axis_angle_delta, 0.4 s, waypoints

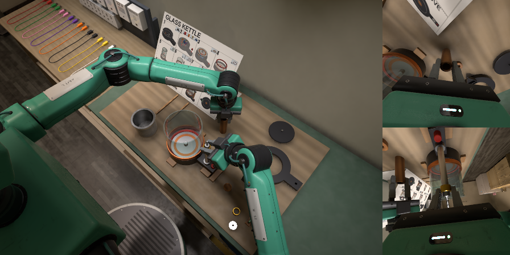R 499 -121 176, 0 77 -64, -100 0 0, 26. L 661 -75 100, 0 0 -100, 59 -81 0, 28. Base. Camera 217 -350 916, 35 37 -86, 66 -75 -6

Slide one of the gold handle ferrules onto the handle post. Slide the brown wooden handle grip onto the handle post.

right position: 0.0 0.0 -1.0; rotation: -0.06 -0.69 -0.72 0.1; gripper: 0.0
left position: 0.0 0.0 -0.1; rotation: -0.29 -0.94 0.17 0.4; gripper: 0.0
base: 0.0 0.0 0.0
